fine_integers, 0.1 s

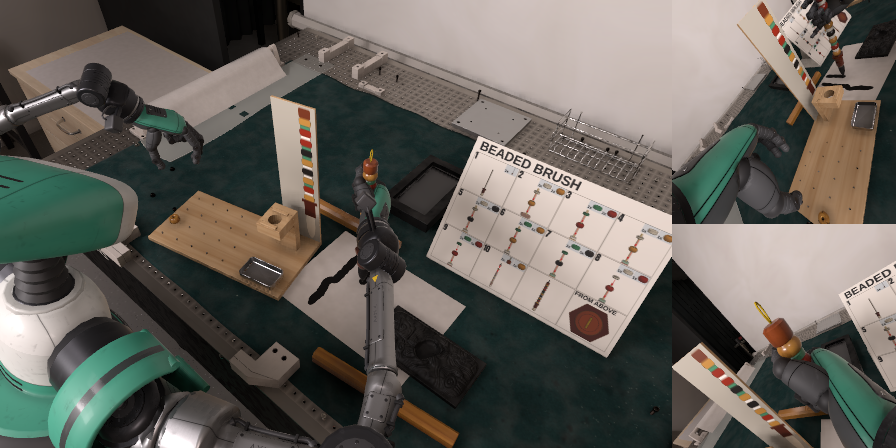R 596 -124 1057, 8 96 -26, 100 -7 7, 0, tips 53 84 79, 21 46 76, 6 39 65, -10 36 61, -28 89 109. L 447 220 1034, 0 0 -100, -89 46 0, 56, tips 15 -11 124, 24 -82 125, 6 -82 125, -10 -40 66, -21 -39 59. Base. Camera 45 -598 1706, 52 47 -72, 66 -75 -1
59580,-12391,105670,-14338,-14090,-11748,0,5273,8404,7936,2112,4631,7557,554,3914,6545,-967,3571,6061,-2771,8885,10879,44727,21982,103352,-16352,26823,5,5576,1478,-1139,12430,2398,-8238,12532,630,-8192,12510,-969,-3988,6622,-2140,-3929,5945,0,0,0

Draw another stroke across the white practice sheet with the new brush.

57801,-12498,105619,-14255,-14187,-11548,0,4984,8663,7763,2068,4597,7480,495,4000,6338,-1004,3822,5770,-2728,8894,10892,44720,21985,103354,-16349,26818,6,5551,1453,-1159,12450,2394,-8243,12529,668,-8171,12535,-1043,-4031,6560,-2107,-3952,5949,-10,1,1
